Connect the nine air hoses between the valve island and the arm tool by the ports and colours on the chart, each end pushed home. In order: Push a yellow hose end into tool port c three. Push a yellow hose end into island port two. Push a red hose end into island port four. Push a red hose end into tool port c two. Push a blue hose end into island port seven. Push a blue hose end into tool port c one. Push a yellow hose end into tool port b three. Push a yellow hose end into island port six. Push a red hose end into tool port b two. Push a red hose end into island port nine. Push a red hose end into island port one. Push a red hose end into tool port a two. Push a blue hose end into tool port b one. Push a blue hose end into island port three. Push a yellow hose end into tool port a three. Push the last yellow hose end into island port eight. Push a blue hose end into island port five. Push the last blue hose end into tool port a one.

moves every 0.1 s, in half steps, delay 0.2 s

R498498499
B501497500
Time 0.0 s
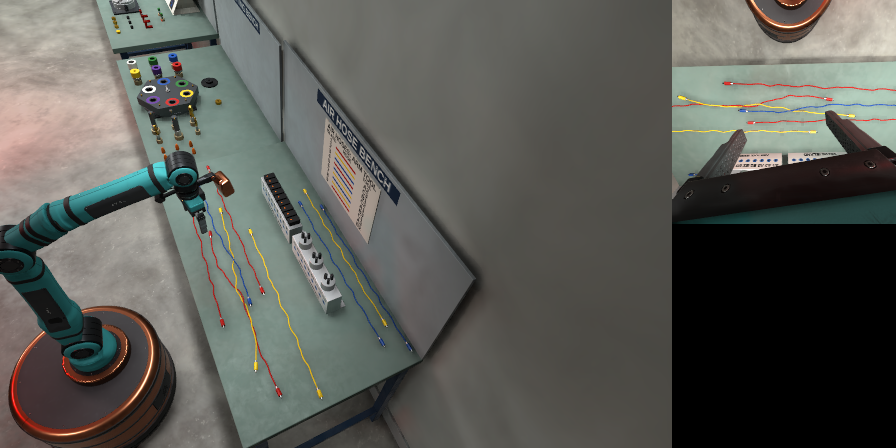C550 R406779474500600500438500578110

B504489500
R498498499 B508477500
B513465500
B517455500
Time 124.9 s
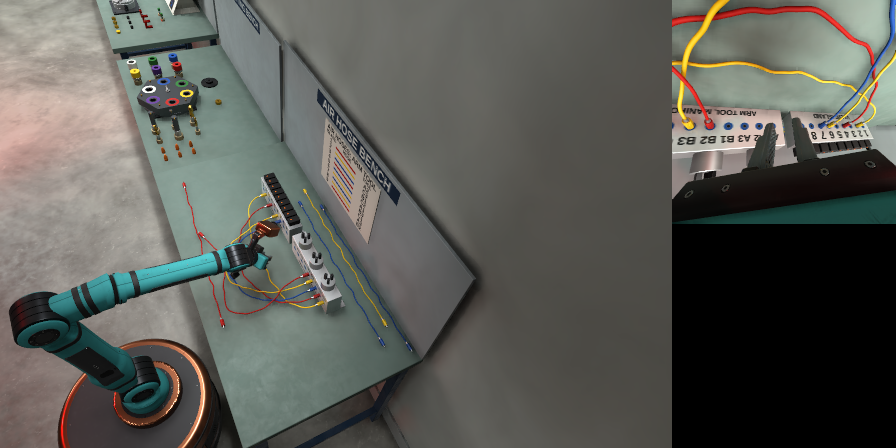C550 R458837483531575559411501546024

R405500545502446501505
R404502546502446501500
R406504547501446503497
R406504547499446502500
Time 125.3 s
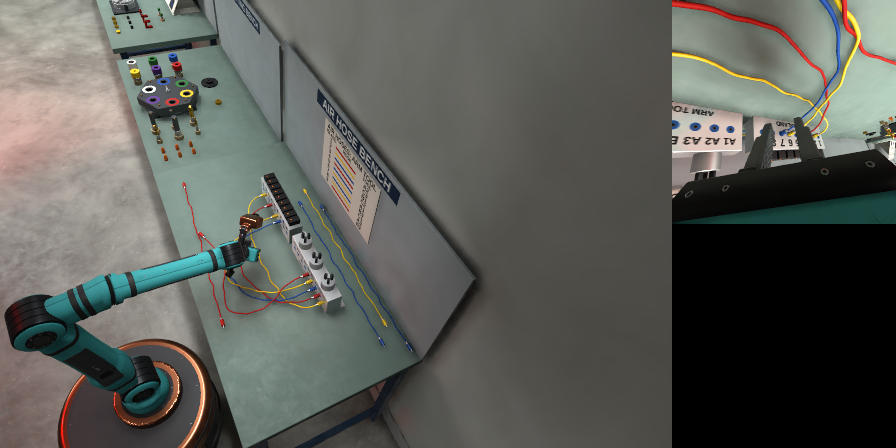C550 R444837490513574566402501519029

R405504549499446502500
R405506549500446500500
R405508549502446501500
R407510550501446503500
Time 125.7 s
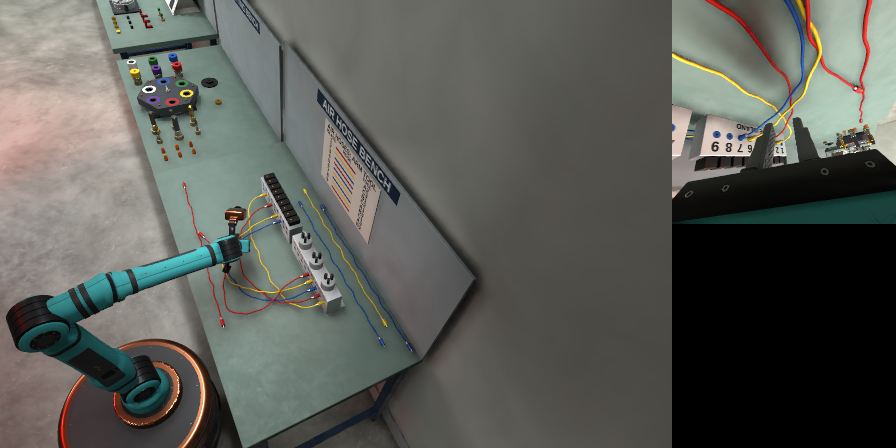C550 R428839499492575566401501487026

R408510548501446503500
R408512551501444503500
R408514551501444503500
R408516551501446503500
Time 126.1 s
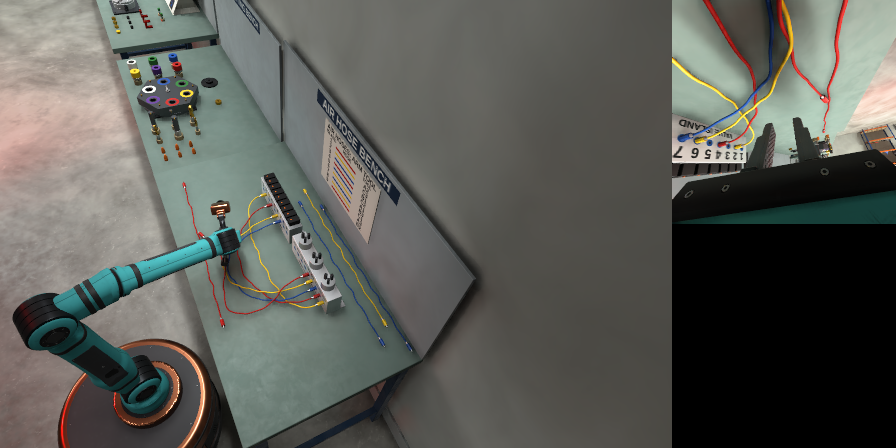C550 R415840505476575562407500463026

R409518549500446500500
R407522550500448500500
R408526548500452500500
R417530544501464503500
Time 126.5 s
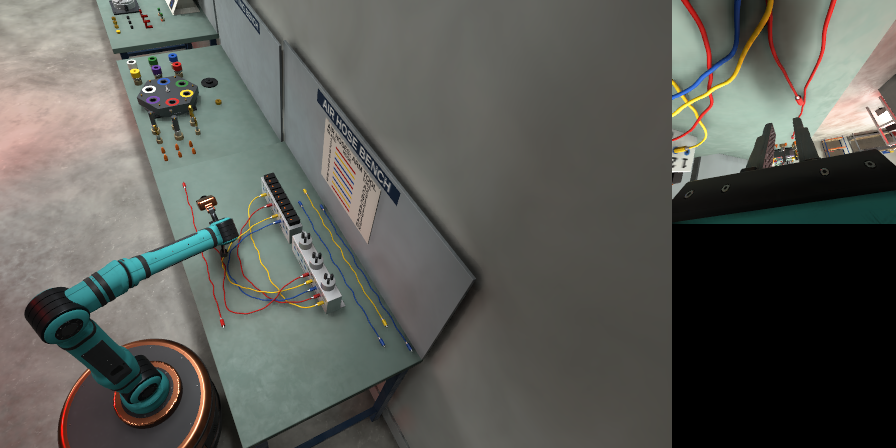C550 R401843513459575552421500438026

R430532538501476503500
R450528527
R468524516
R483516509
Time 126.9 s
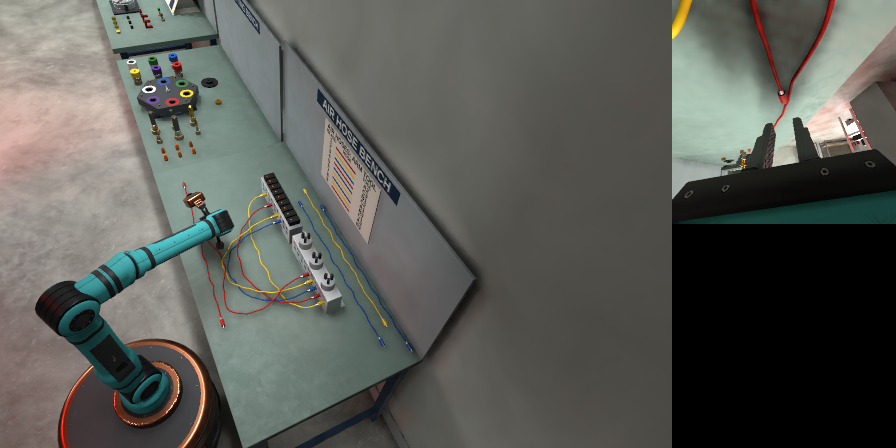C550 R390848520451575545433500426026

R494510503
R497504501
hold
hold
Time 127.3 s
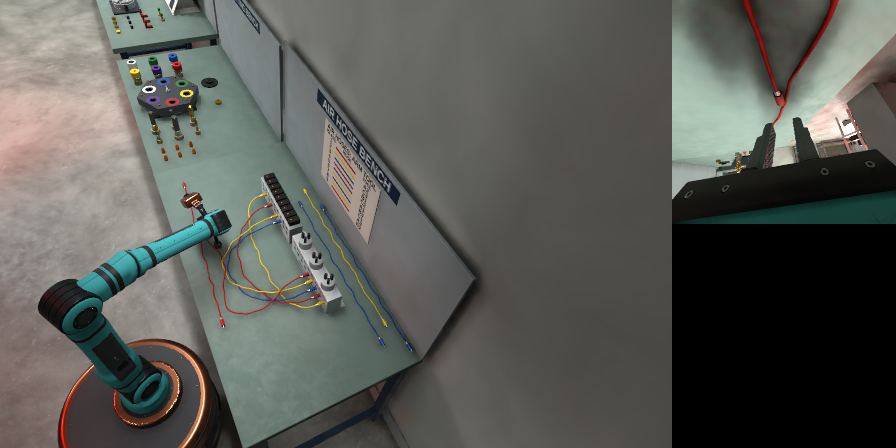C550 R388850521450574545433500426026

hold
hold
hold
R500498496
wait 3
R499500497500500500495
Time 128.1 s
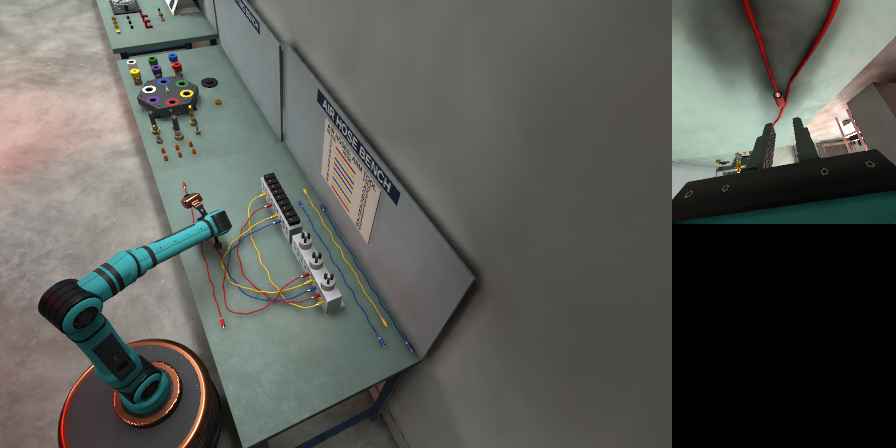C550 R388850521450574545433500426026

R501512498500502500500
R501526498500504500500
R501536498
R500538496500504500500
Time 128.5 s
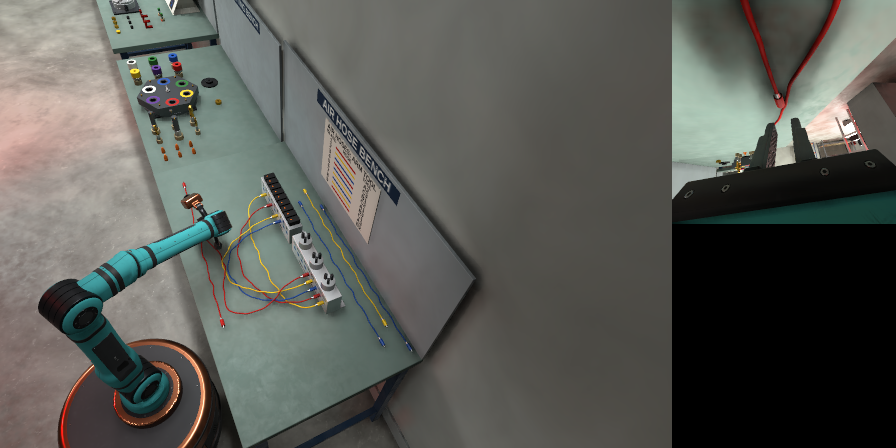C550 R388853521450574545432500426021

R500534496
R501528498
R508518507
R514510512
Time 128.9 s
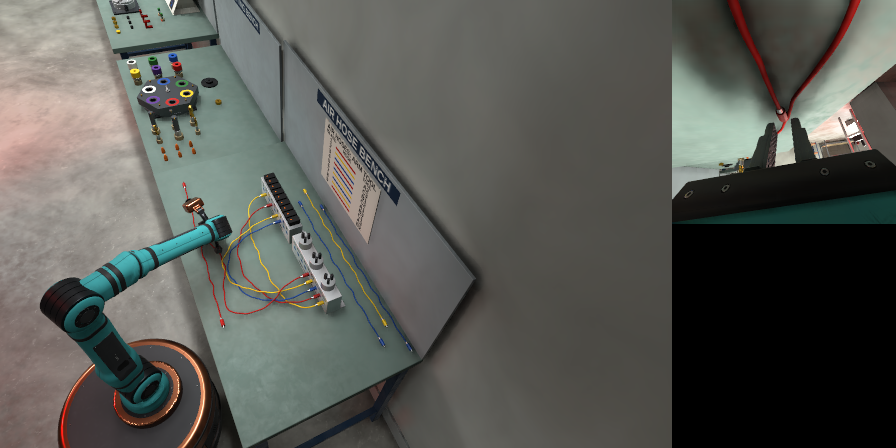C550 R388858520451574546431499427021

R514508512
R509508508
R503508502
R500506500
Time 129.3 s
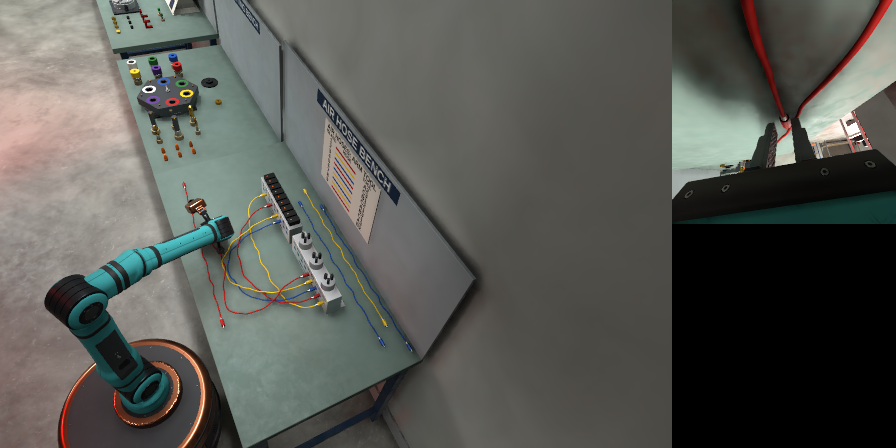C550 R390860523451574546431499427021

hold
hold
hold
R499498497500502500479
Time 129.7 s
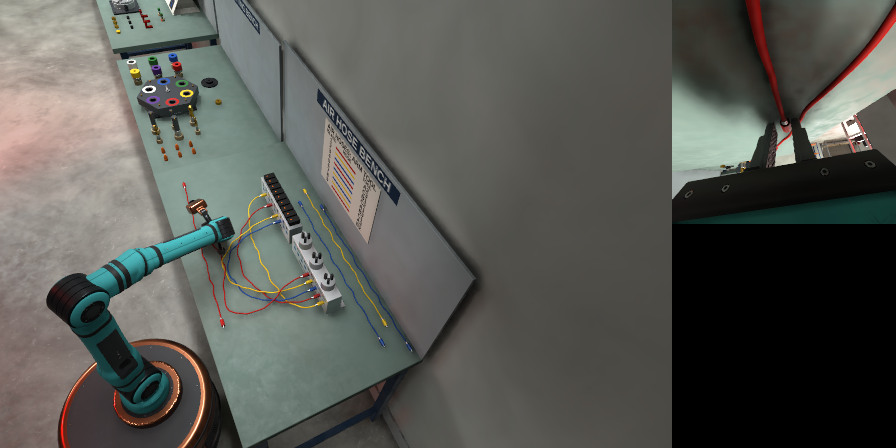C550 R390861523451574546431500427021

hold
hold
hold
R501488498
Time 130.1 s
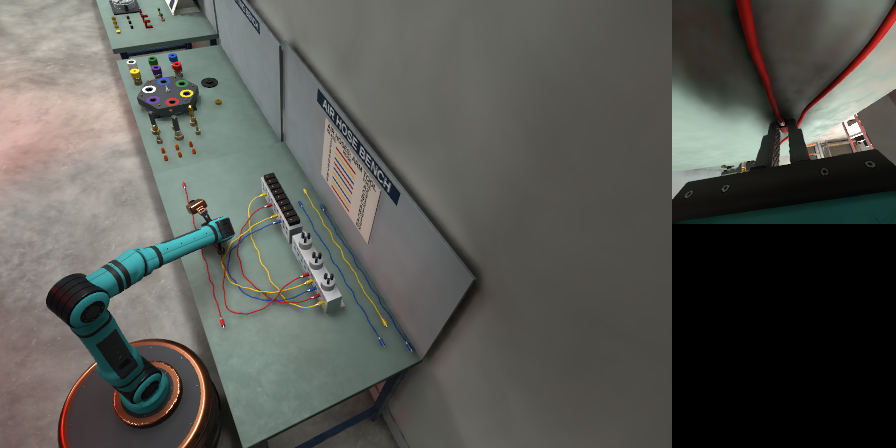C550 R390861523451574546431499428013

R505472499
R515452497501504498500
R531434495501512498500
R542428492501524498500
R548434488500536500500
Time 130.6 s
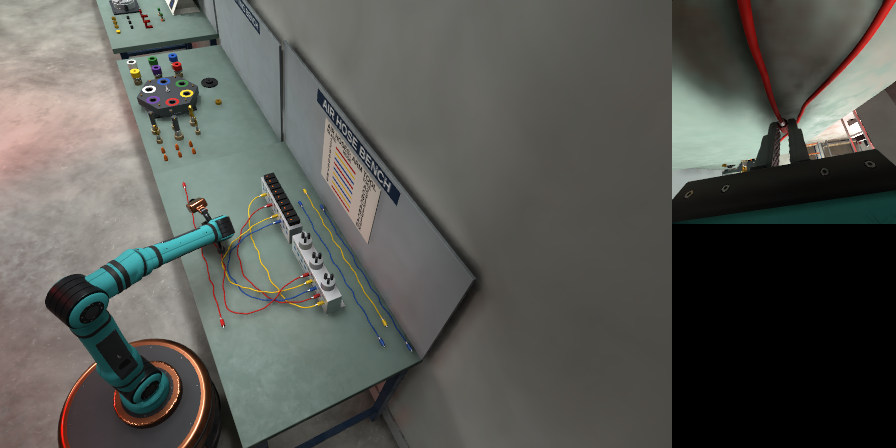C550 R391857523452574547430500429013

R551446488500546500500
R554454487500550500500
R558460487501552498500
R561466487501552498500
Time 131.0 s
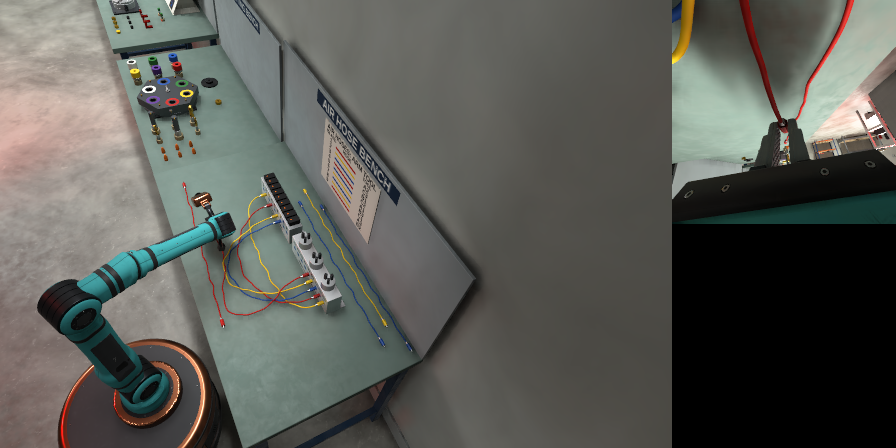C550 R399847521461574554418499443013

R563470488501552498500
R564476486501552498500
R565478487501552498500
R565482487501552498500
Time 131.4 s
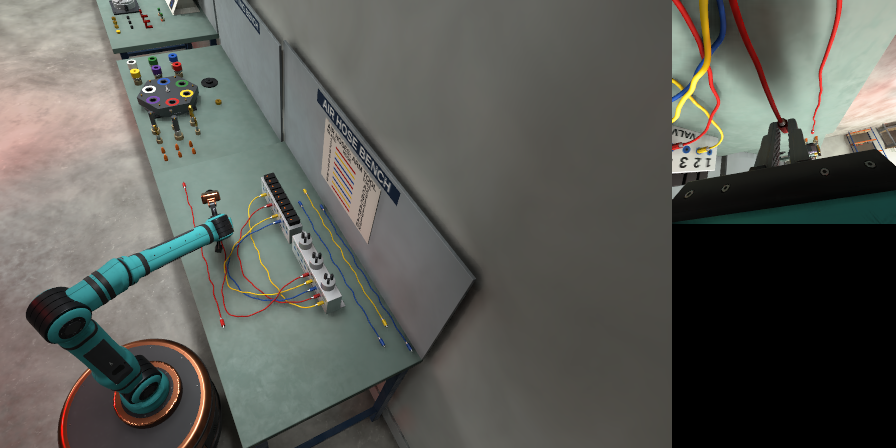C550 R409842519480574564404499471013

R565486487501552498500
R565488487500552500500
R564490489500552500500
R564492489501552498500
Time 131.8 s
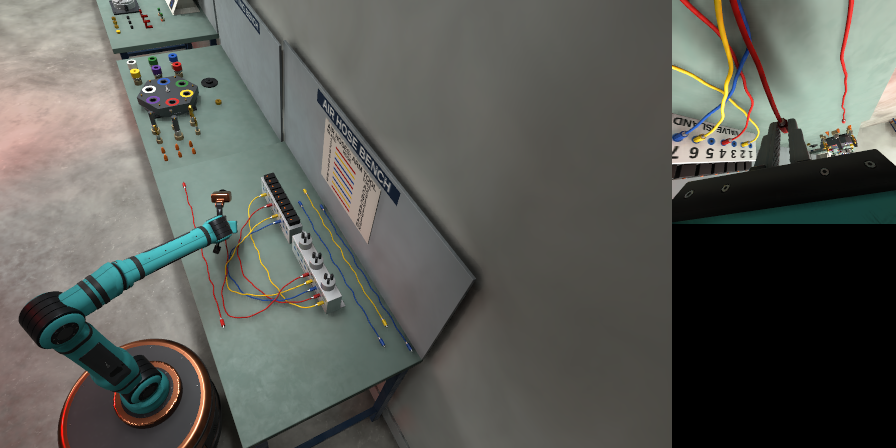C550 R418840518496574567400499494013

R566494490499552497500
R566496490499552497500
R566498490499552497500
R567502492499552497500
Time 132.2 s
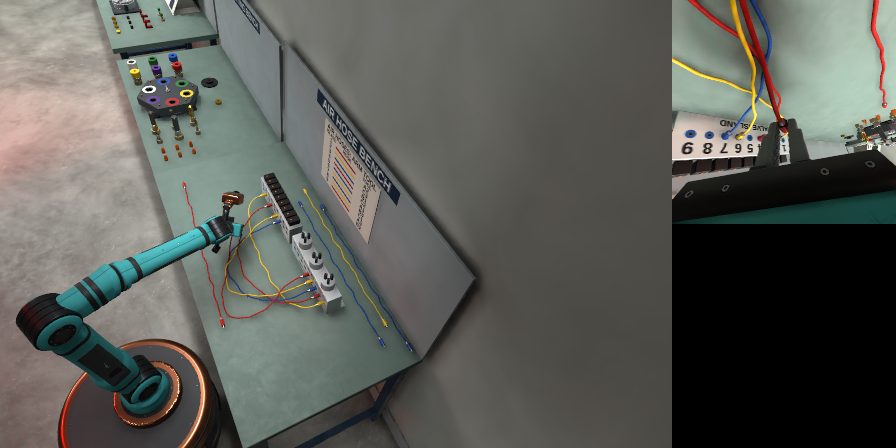C550 R429839516514574565402499522013

R567504492501552498500
R566506494500552500500
R566508494500552500500
R567510495498552499500
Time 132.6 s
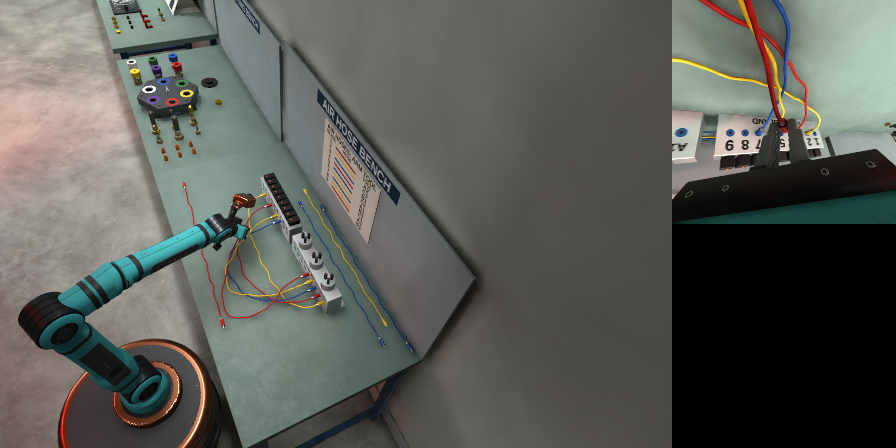C550 R439840515532574559412499548013

R568510498499552497500
R568512498499552497500
R564514500499550497500
R564518502499548497500
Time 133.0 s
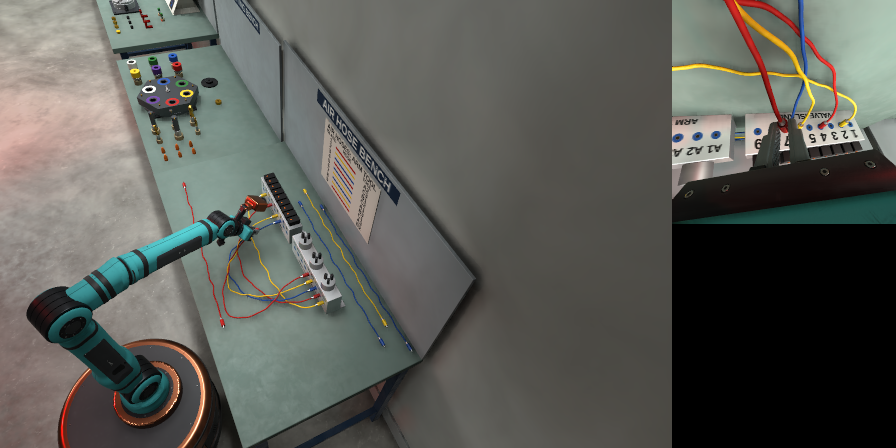C550 R449841515546575548429499570013

R562520505499542497500
R562524505501534498500
R558526508500524500500
R553526508
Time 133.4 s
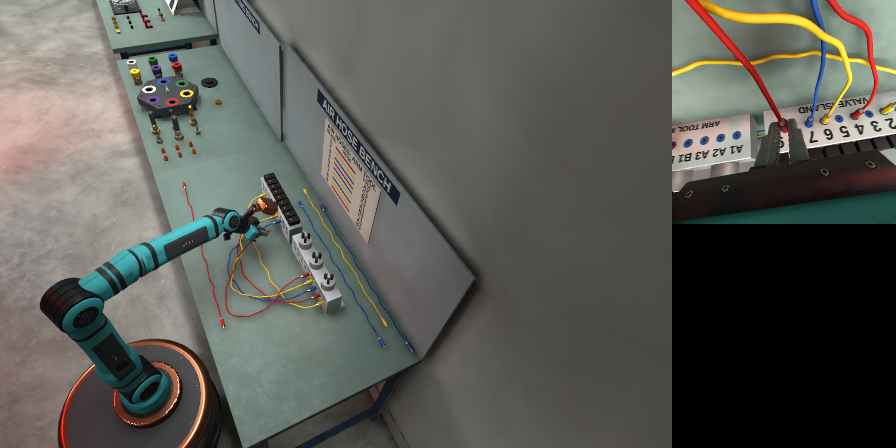C550 R461845516558574534450500586013

R543524509
R533520507
R522512506
R512506503
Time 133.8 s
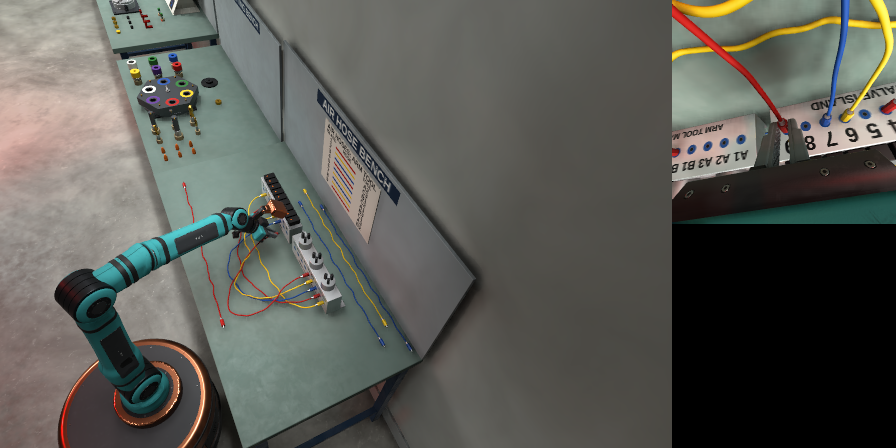C550 R468849517559575530455500589013

R506502501
hold
hold
hold
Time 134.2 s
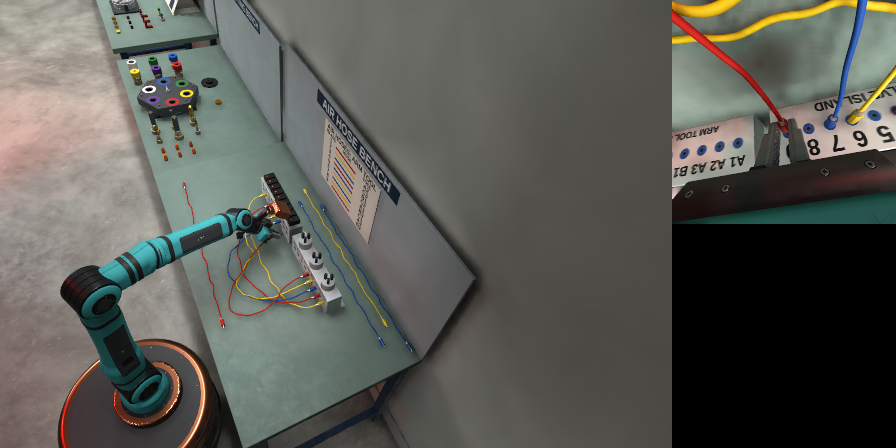C550 R470850518559575530455500589013

hold
R504498500
R508496502
R511496504
R510496506
R510498506
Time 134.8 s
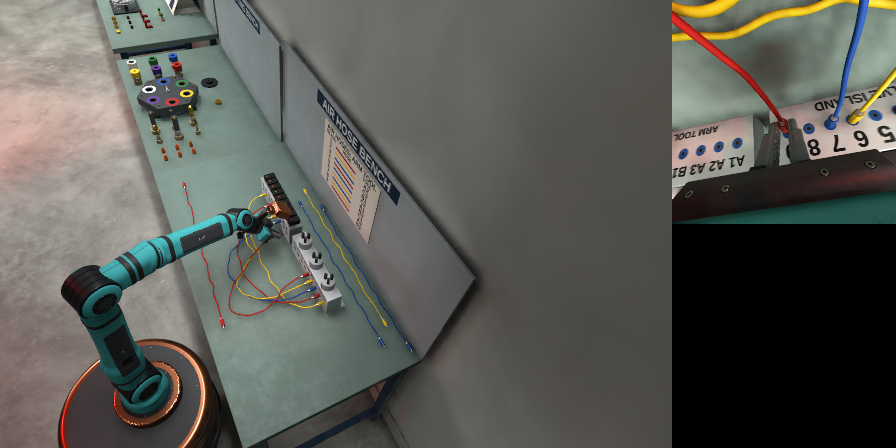C550 R471850518559575530455500589013

R510498506
R511498504501500498500
R511498504
R511498504
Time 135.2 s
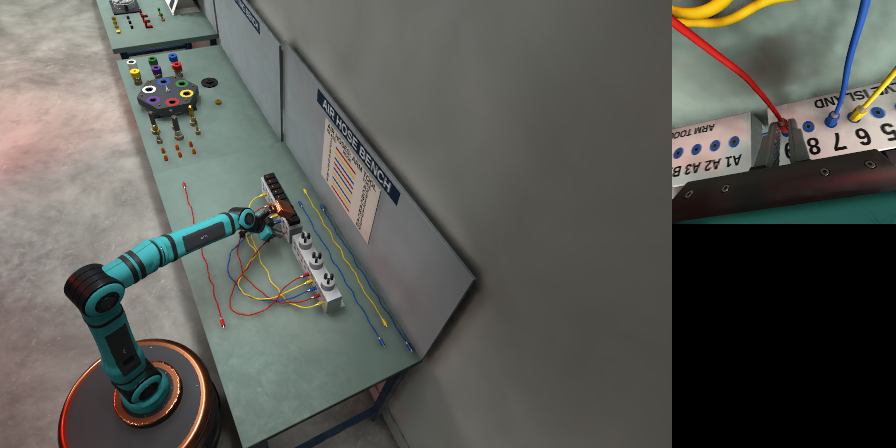C550 R472850519559575530455500589013

R513498505
R515498506
R515498506
R517498507
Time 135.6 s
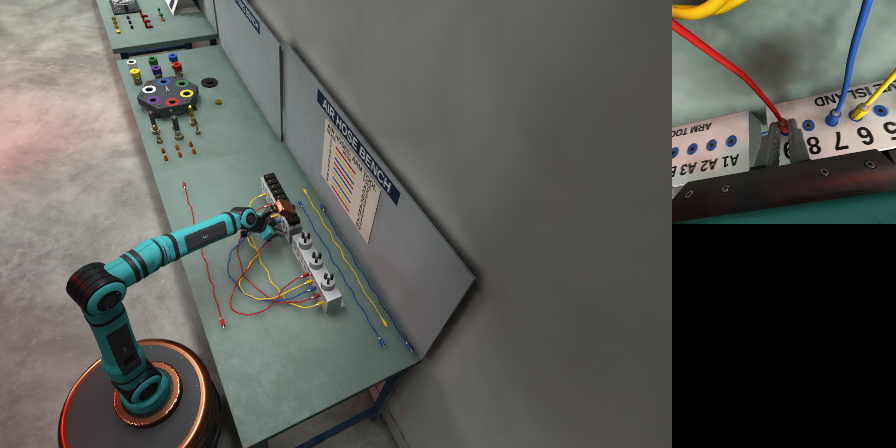C550 R474850520559575530455500589013

R515498506
R513498505
R499498497501500498500
hold
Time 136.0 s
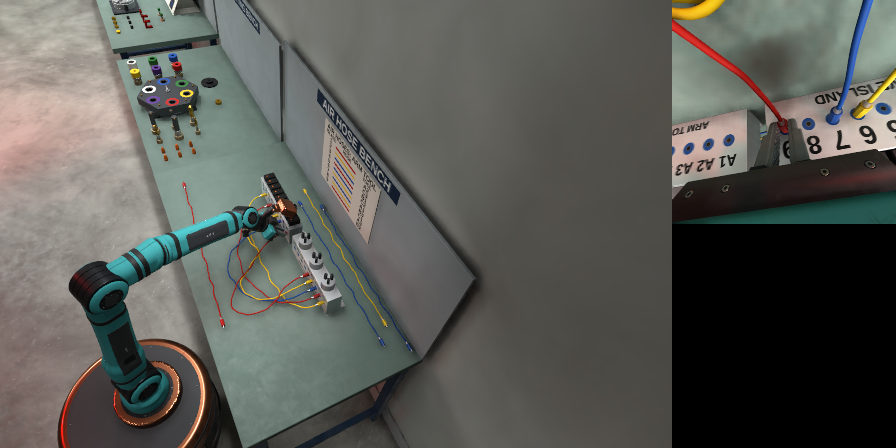C550 R475850521559575530455500589013

hold
hold
hold
hold
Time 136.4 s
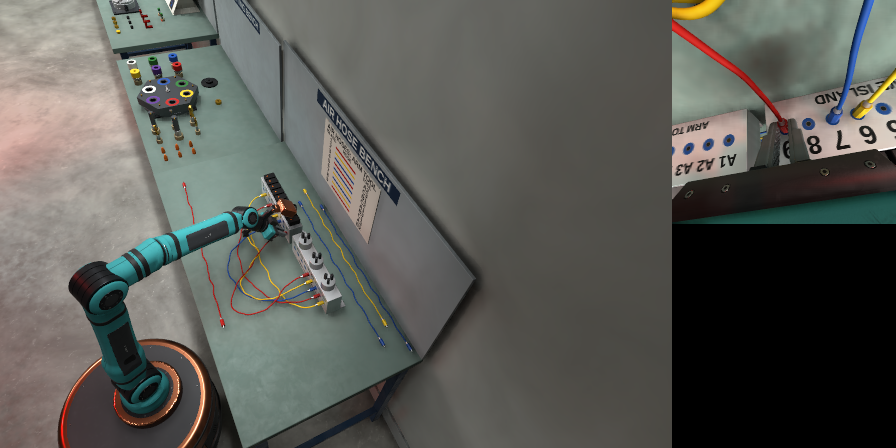C550 R475850521560574530455500589013

R499498497
R498498496
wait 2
R498498496500500500514
R498498496500500500508
hold
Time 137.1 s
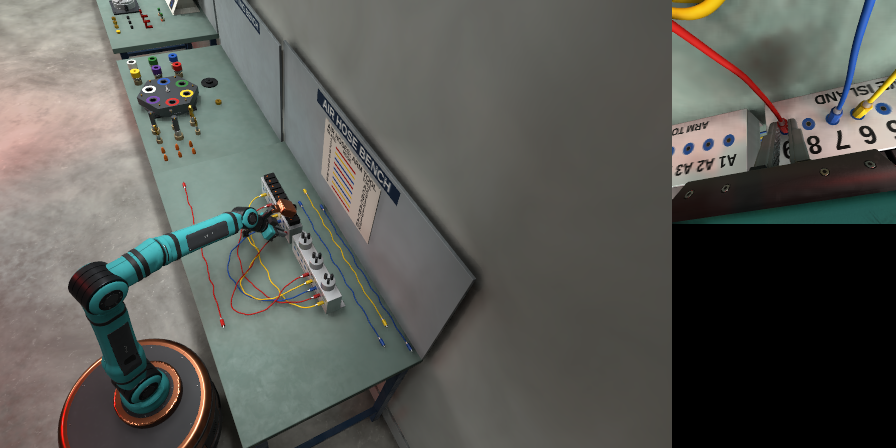C550 R475850521560574531455500589014

R498496499
R492488498
R480476498
R458460501500498500500
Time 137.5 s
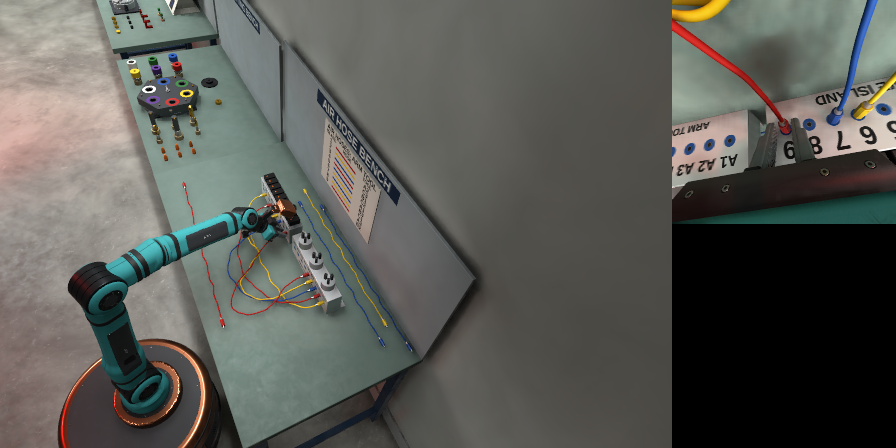C550 R475850520560574531455500589021

R431450511500494500500
R407448525500486500505
R387454541500472500500
R375462553500462500500
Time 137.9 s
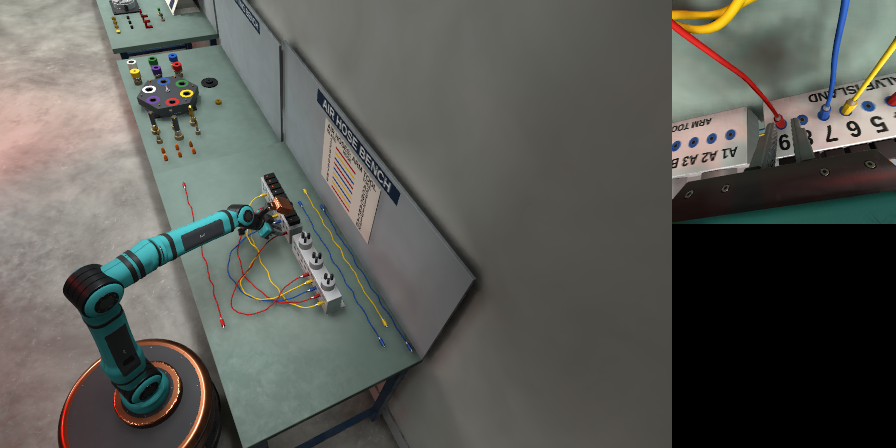C550 R466844522559574532452500588024

R370472561499454502497
R370476566499450502500
R371482569499448502500
R371486571502446501500
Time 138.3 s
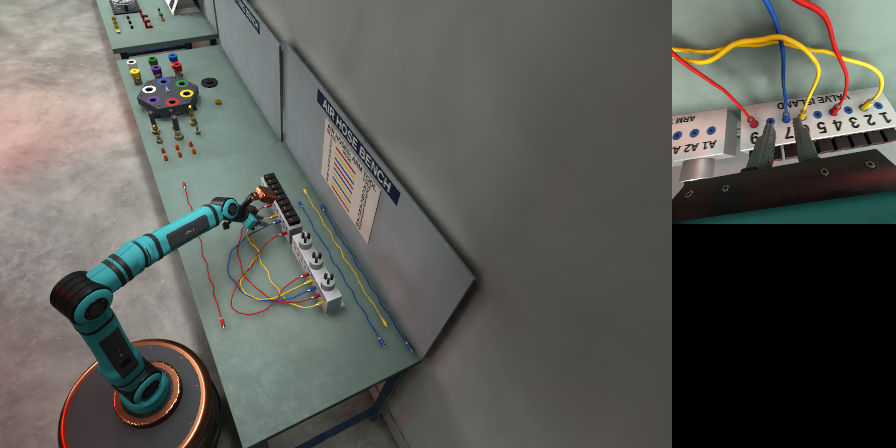C550 R449839529553574542438500578023

R372488574502446501500
R374492575502448501500
R373496577502448501505
R372500579502448501503
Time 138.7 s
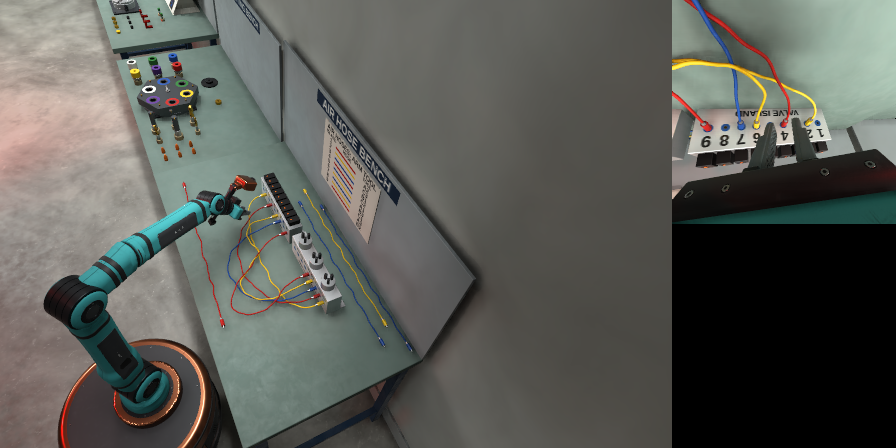C550 R430837540539574554418501558023

R374502580501446503500
R374504580501446503500
R375506581501448503500
R375510581502448501500
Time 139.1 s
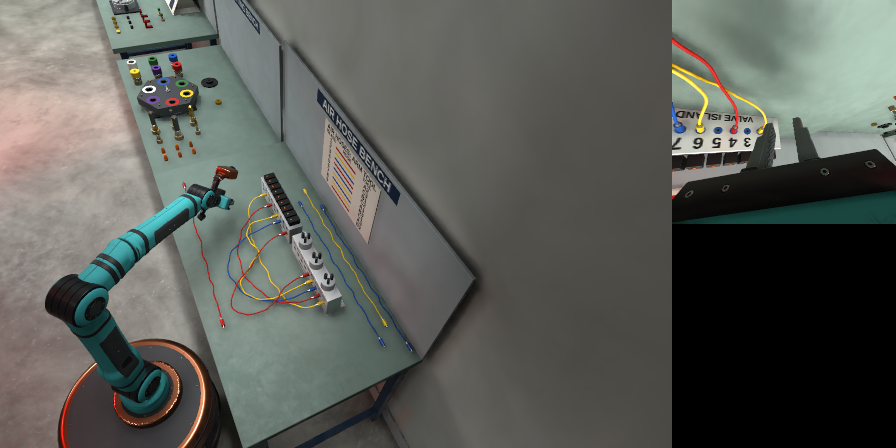C550 R408838554521575563405501530026

R377512582502448501500
R377514582502446501500
R377514582501446503500
R377518582501448503500
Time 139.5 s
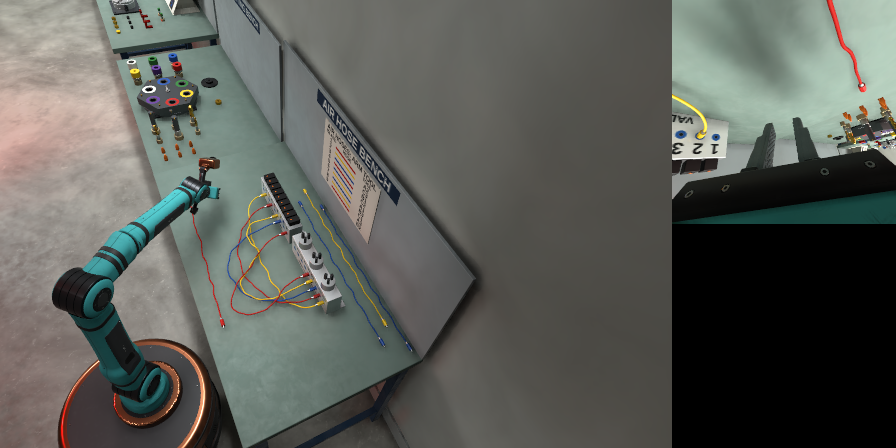C550 R389840567503575566400501503026

R379520583501448503500
R381524582502450501500
R388528579502456501500
R401532568502466501500
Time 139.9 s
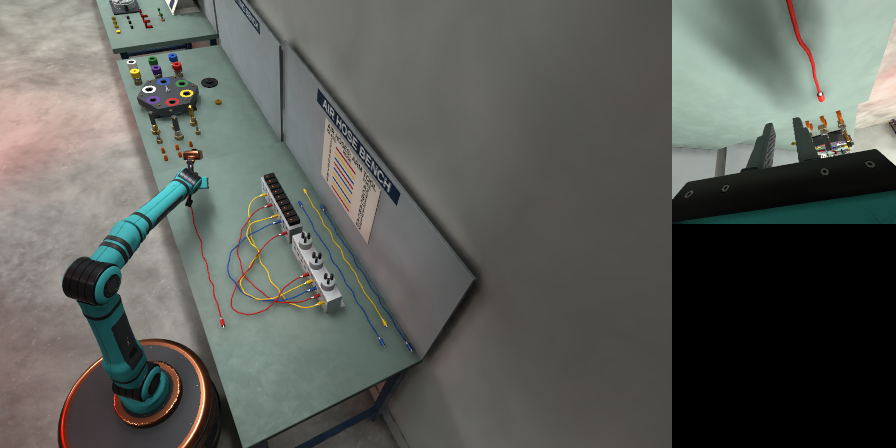C550 R373842578487575565402500479026

R420532555501478503500
R442528541
R463522525501494503500
R479516513
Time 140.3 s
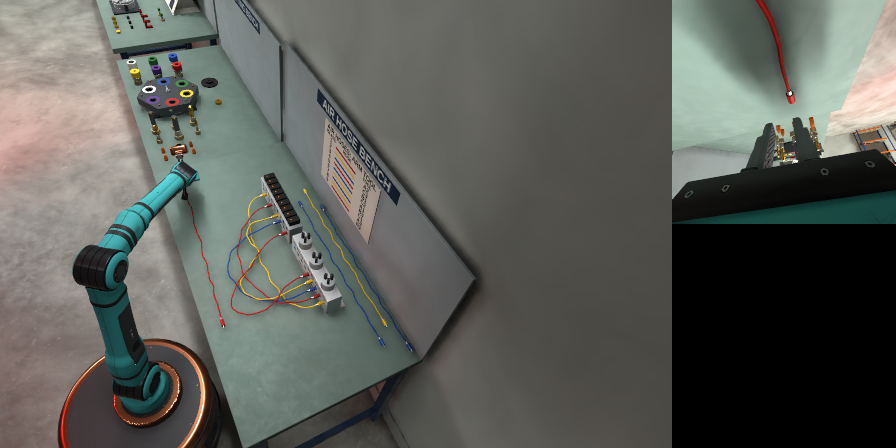C550 R358847588475575562407500463026

R488510505
R495506501
hold
hold
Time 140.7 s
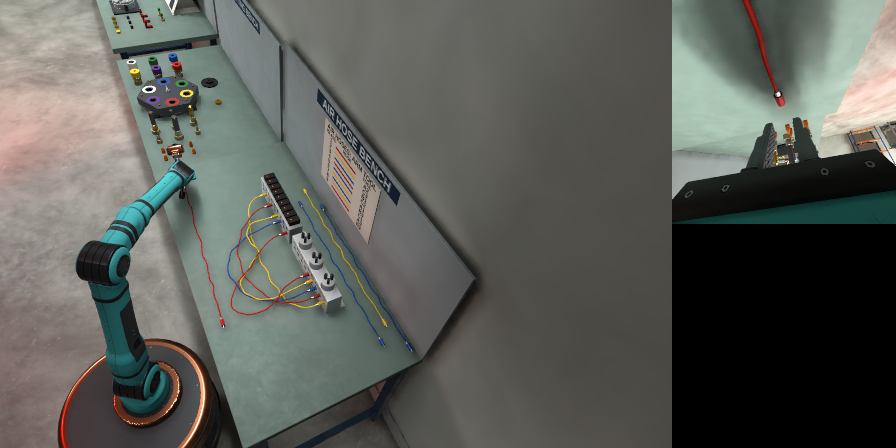C550 R354850591474574561408500461026

hold
hold
R500512496
R501528494
R501540494
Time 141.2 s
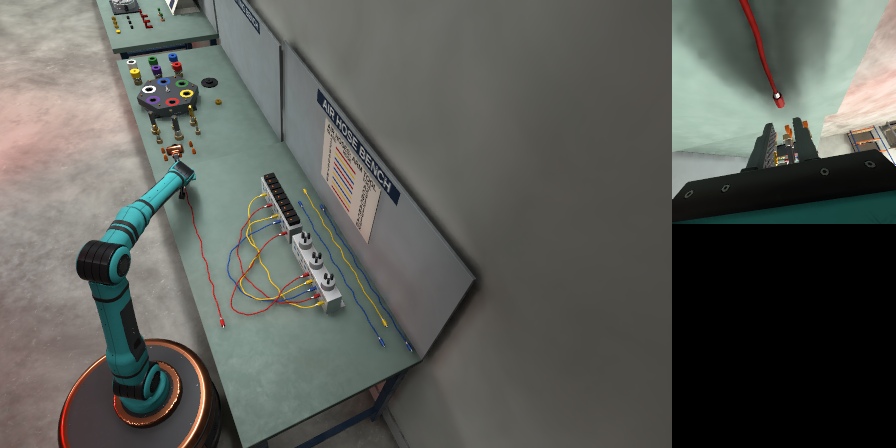C550 R354851591473574561408499461026

R501540494501500498500
R500534496
R500528496
R499520497
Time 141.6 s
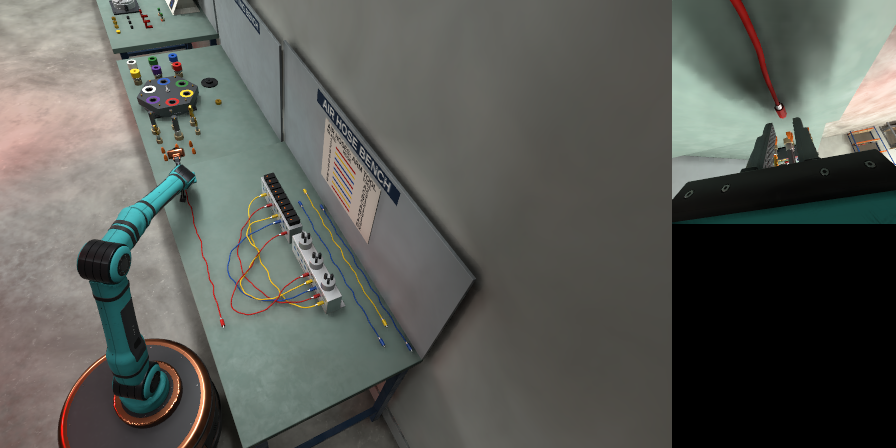C550 R354857591474574562408500461026

R501514498
R499508497
hold
hold
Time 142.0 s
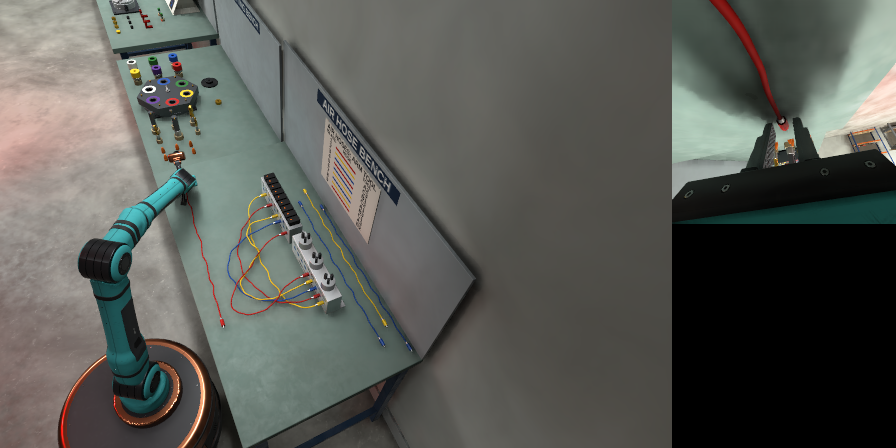C550 R354861591474574562408500461026

R499496497500500500474
hold
hold
hold
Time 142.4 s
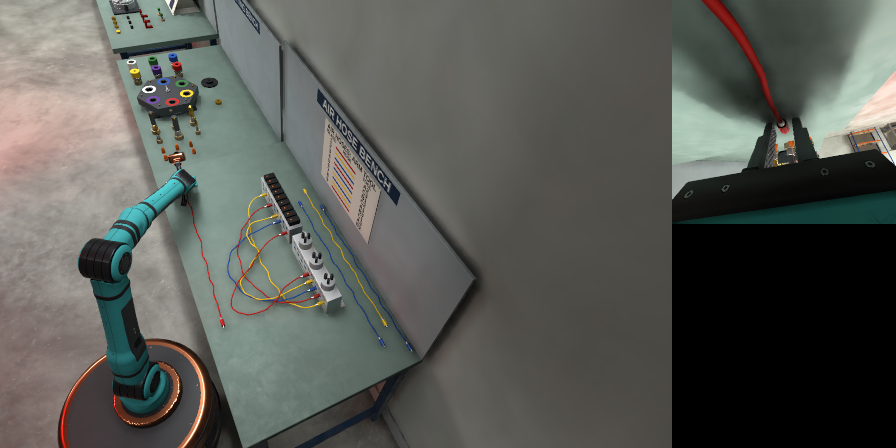C550 R354861591474574562408500461013

R501494498
R505480496
R512462495
R528438491500508500500
R545422486500518500500
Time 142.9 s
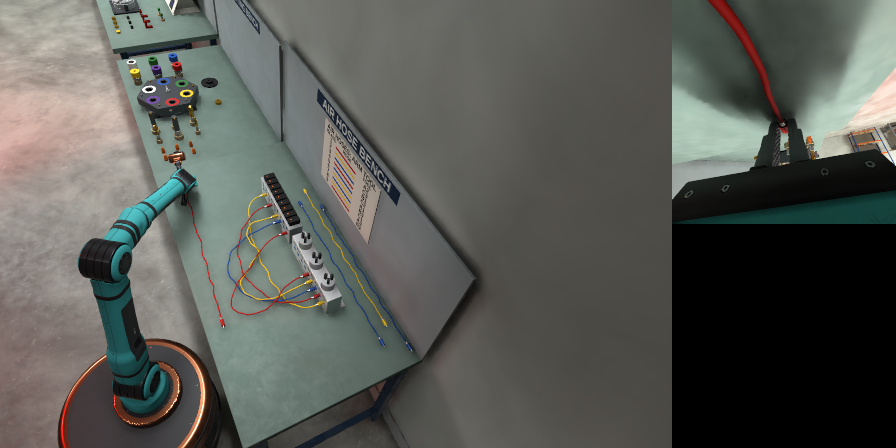C550 R355859591474574562408500461012

R559420481500532500500
R568428479500542500500
R575440478501548498500
R578450476501552498500
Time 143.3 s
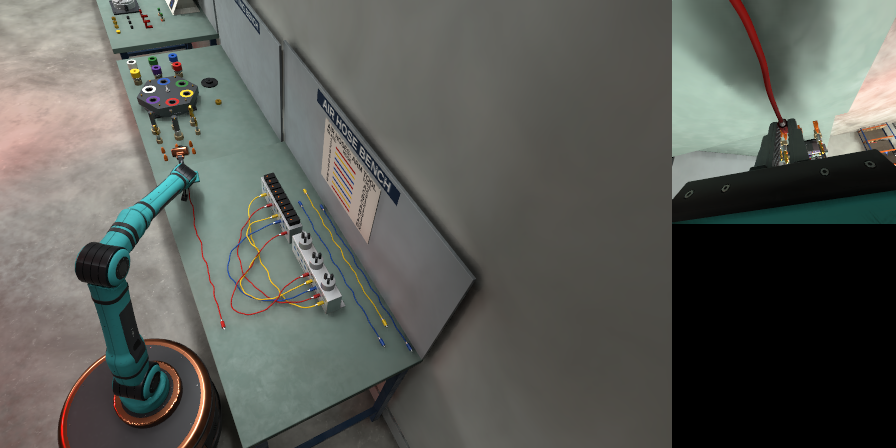C550 R364847588484575565403499476012

R583458476501552498500
R587464474501552498500
R588472475501552498500
R591478474501554498500
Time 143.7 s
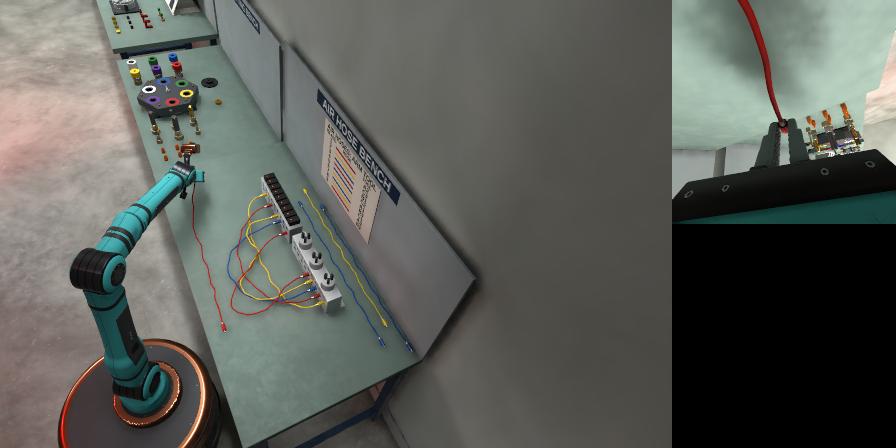C550 R377841585502575567400500503012

R591482474501554498500
R591486474501554498500
R592490477501554498500
R592494477501554498500
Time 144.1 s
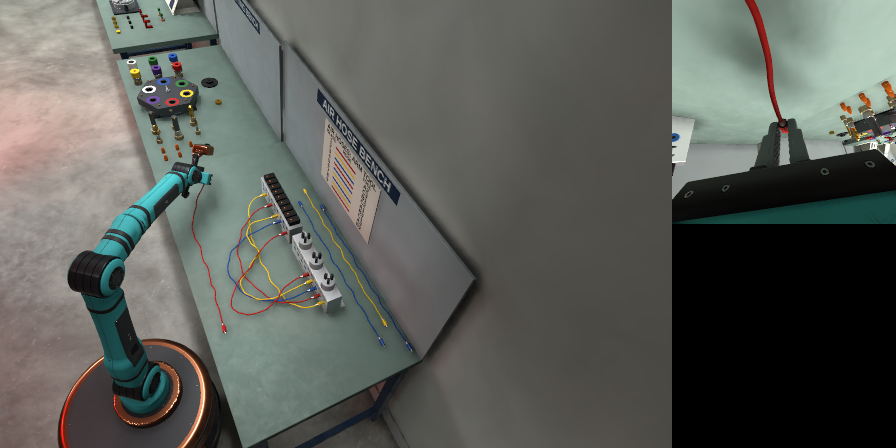C550 R391839581521574564405500531012

R593498479501552498500
R593502479498552499500
R593506482498552499500
R595510483498554499500
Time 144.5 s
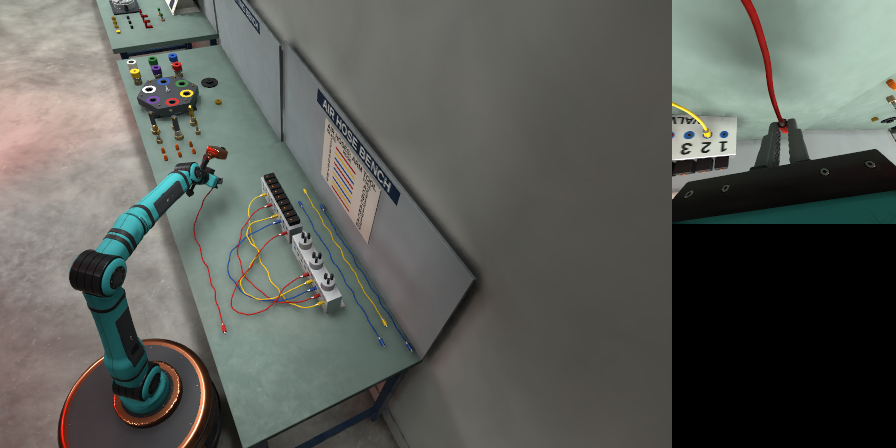C550 R403839579535574557415499553012

R594514485499554497500
R593516487501554498500
R588520491501550498500
R586522494501546498500
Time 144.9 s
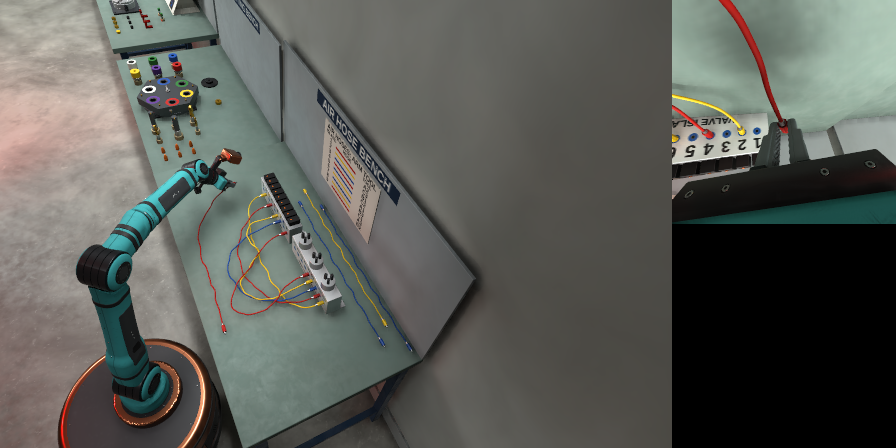C550 R419841577551574543436499577012

R580524497498538499500
R573528501498528499500
R563526504
R553526505
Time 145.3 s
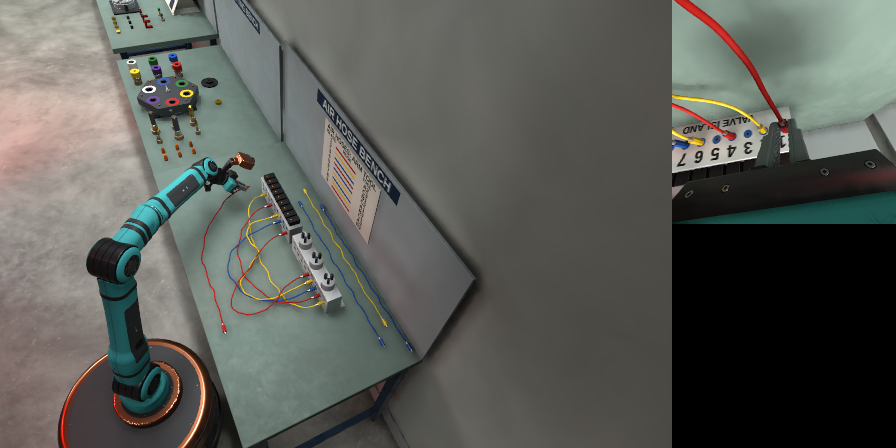C550 R430845577558574533452500587012

R541520505
R529516505
R519512504
R511506502
